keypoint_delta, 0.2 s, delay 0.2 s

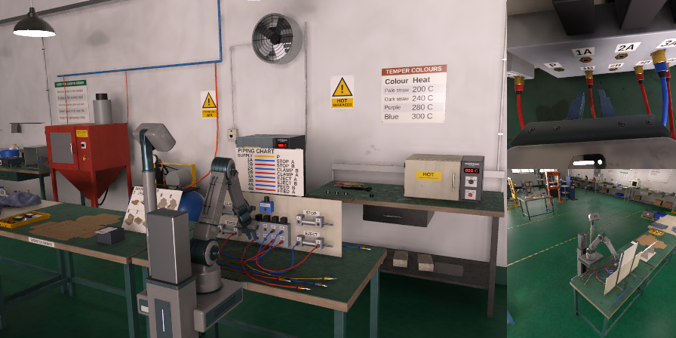R -28 733 2229, 25 86 44, 86 0 -51, 26. Base. Camera 1625, 0 16 99, 100 3 0

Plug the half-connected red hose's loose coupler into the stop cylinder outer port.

R502436454516499499516499482 B500500500
